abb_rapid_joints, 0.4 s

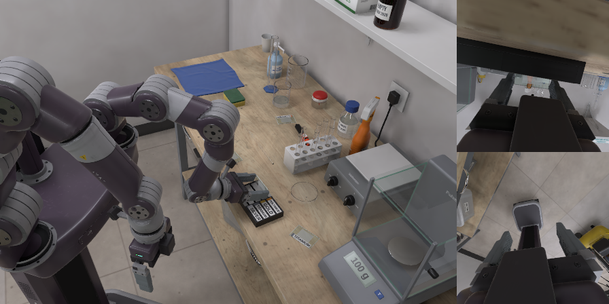R joints -15 6 20 126 0 28 15, 330 -119 217, 0 0 -100, 0 -100 0, 94. L joints 2 70 22 111 39 -86 -165, 446 340 48, 67 65 -37, -70 72 0, 74. Torso joints 855. Base. Camera 636 -547 1004, -23 71 -67, 95 31 0
T_ROB_R: MoveAbsJ [-14.7,6.5,19.6,125.8,0.0,28.1,14.7], vmax, fine, tool0;
T_ROB_R: g_MoveTo 94.0;
T_ROB_L: MoveAbsJ [1.6,69.5,22.2,110.7,39.2,-85.7,-164.7], vmax, fine, tool0;
T_ROB_L: g_MoveTo 73.7;
Set_torso [855.0];
Set_base [0.0,0.0,0.0];

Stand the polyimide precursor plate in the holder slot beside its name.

T_ROB_L: MoveAbsJ [1.7,69.9,22.2,110.4,39.1,-85.4,-164.9], vmax, fine, tool0;
T_ROB_L: g_MoveTo 63.6;
